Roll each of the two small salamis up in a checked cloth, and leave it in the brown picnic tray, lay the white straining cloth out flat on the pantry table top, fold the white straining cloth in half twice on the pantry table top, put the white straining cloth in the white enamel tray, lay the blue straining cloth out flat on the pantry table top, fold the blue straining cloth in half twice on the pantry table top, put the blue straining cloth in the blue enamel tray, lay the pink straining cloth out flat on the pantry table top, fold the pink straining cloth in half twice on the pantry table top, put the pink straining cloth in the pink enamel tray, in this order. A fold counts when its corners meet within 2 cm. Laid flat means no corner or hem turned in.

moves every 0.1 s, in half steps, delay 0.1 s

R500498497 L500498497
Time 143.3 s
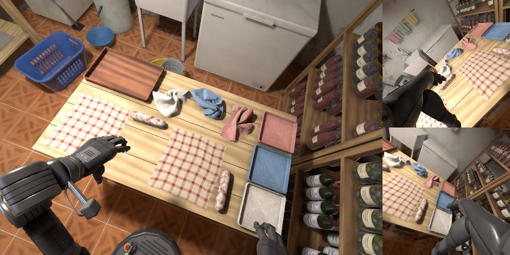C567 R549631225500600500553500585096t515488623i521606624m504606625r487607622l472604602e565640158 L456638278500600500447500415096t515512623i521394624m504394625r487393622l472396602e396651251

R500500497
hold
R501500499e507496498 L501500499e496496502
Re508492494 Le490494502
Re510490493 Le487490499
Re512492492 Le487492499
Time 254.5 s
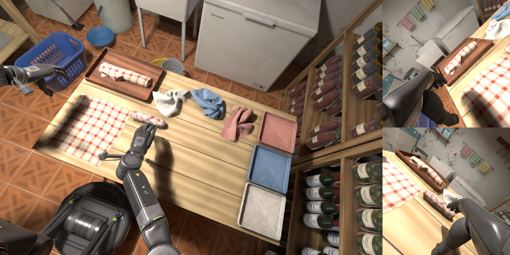C567 R466697317505597525516474595096t515487623i521606624m504607625r487607622l472604602e496632215 L375677368504600508449509414080t515501624i521406626m504406625r487405621l472404607e283623324

R499490551490506502500t500515501i500485501m500488500r500488500l500492504
R500490559487506502500t500507500i500494500m500488500r500489500
R498488564486508503500i500499500m500499500r500491500l500495502
R500490562486508503500t500507500i500497500m500499500l500495502e479476576
R500488562487508502500t500502500i500497500m500497500r500499500e476474573
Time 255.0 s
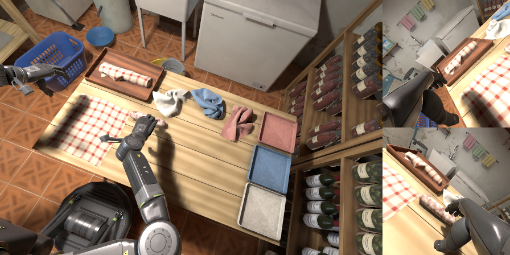C567 R466696327504598517521482596076t515502624i521592625m504594625r487594622l472596606e493628229 L375677368504600508449509414080t515501624i521406626m504406625r487405621l472404607e283623325

R500490562487508502500t500504500i500498500m500498500r500499500
R500496559487508502500t500499500i500499500m500495500
R499504554489506503500
R499524540490504502500
R500542524493502502500
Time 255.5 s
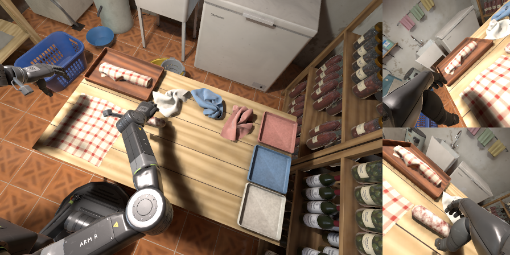C567 R466695344501600504528496596070t515505624i521589625m504590625r487590622l472592608e486625247 L375677368504600508449509414080t515501624i521406626m504406625r487405621l472404607e283623324

R500556511496500502500
R499556504e488522522
R499546499e492520514
R499530499e495514509
R500514497e499508501
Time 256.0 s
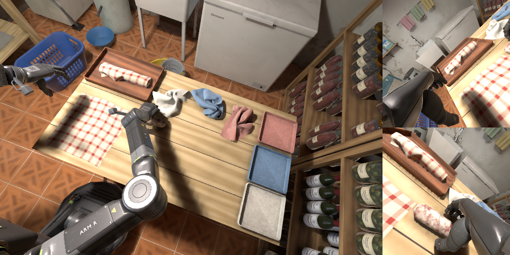C567 R466708348500600500529500596069t515505624i521589625m504589625r487590622l472592608e482630254 L375677368504600508449509414080t515501624i521406626m504406625r487405621l472404607e283623324

R499502499e499502501
Re500504500
hold
hold
Rt500506500i500494500m500494500r500495500l501491501
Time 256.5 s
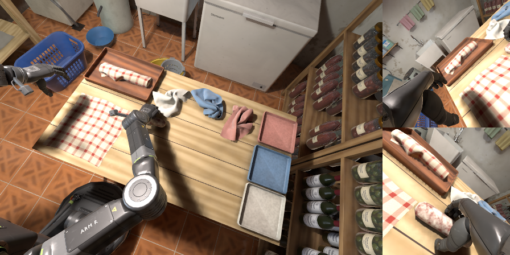C567 R466710348500600500529500596069t515505624i521589625m504589625r487590622l472592608e482631254 L375677368504600508449509414080t515501624i521406626m504406625r487405621l472404607e283623324

Rt500512500i500488500m500489500r500489500l501485501
Rt500513500i500488500m500488500r500488500l500486501
Rt500511500i500488500m500488500r500488500l500488500
Rt500510500i500488500m500488500r500488500l500489500
Rt500501500i500488500m500488500r500488500l500495500
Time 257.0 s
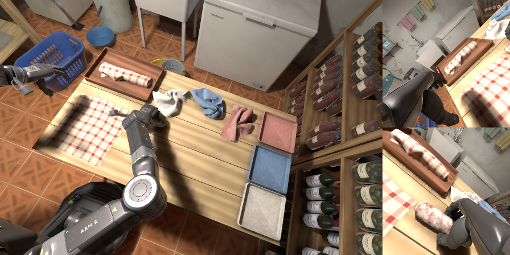C567 R466710348500600500529500596041t515518624i521574625m504575625r487576622l472574609e482631254 L375677368504600508449509414080t515501624i521406626m504406625r487405621l472404607e283623324

Rt500503499i500500499m500501499r500496500l500501500
Rt500515497i500497499m500502499
Rt501527494i500495498m500501499r500504500l500502500
Ri499491498m500497499r500500499l500499500
Rt501524494i499485497m500491498r501495498
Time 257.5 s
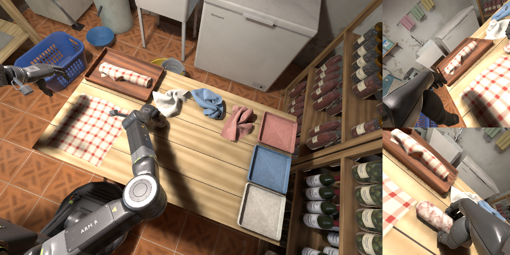C567 R466710348500600500529500596036t516522624i521573625m504573625r487573622l472573609e482631254 L375677368504600508449509414080t515501624i521406626m504406625r487405621l472404607e283623324

Ri499483496m500489497
Rr501495499
Rm500492498r500497499l500499500
Rt500524493l500499500
R499494499 L497498497t500496500i500502500m500503500r500503500l500502501
R496478496 L494498495t500490500i500507500m500508500r500509500l500507503
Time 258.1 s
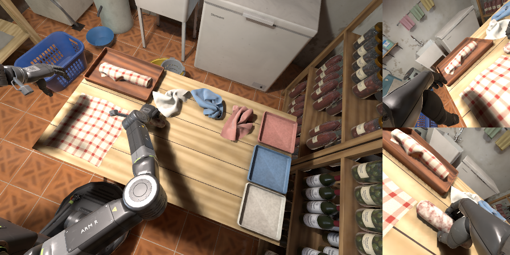C567 R466710348500600500529500596035t516521624i520572625m504572625r487572621l472571609e482631254 L375677368504600508449509414080t515501624i521406626m504406625r487405621l472404607e283623324

R490460493 L491498492t500487500i500511500m500512500r500512500l500511502
R478446491 L487498485t500494500i500511500m500511500r500511500l500511501
R467444489 L482500481t500495500i500504500m500505500r500505500l500505500
R451458485 L478502477500502500500t499500500i500499500m501500500r500503500l500502500
R437476483500502500500e491482513 L476506475499502501500t500492500i500502500m500501500r500501500
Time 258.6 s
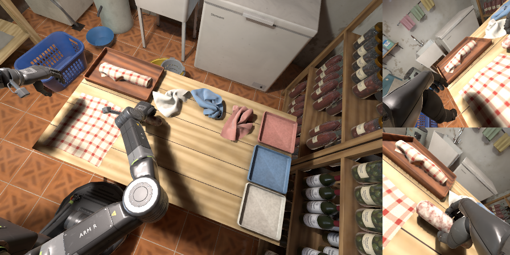C567 R461700346500600500529500596035t516521624i520572625m504572625r487572621l472571609e483627253 L372677365504600508449509414056t515490624i521417626m504418625r487418621l472417609e280623323

R426492480 L473506473499502501500t500499500i500502500
R420494481500502500500t499524493l500498500 L473506473499504501500t501494500i500503500m500503500
R420496478 L472506471499504501500t500501500m500501500
R420496478500502500500 L472506471497504500500
R423496478e476498532 L475506471497502500500
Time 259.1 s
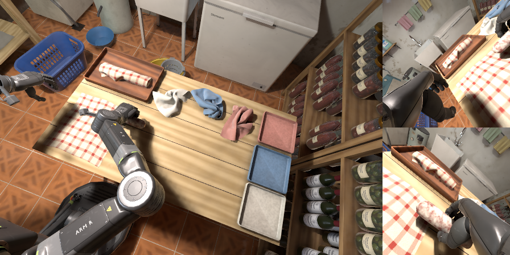C567 R442699341500600500531500595035t516521624i520572625m504571625r487572621l472570609e481625256 L366679358503600507447507416050t515485624i521419626m504420625r487419621l472417609e273624321

R421496479e472494534 L475504471499502501500e475498485
R424496479500502500500e470496535 L473506470497502503500e474498487
R426496480e469498537 L473502473499504501500e474496487
R423500478497502500500e465500538 L475508471
R421496479 L475504471499504501500
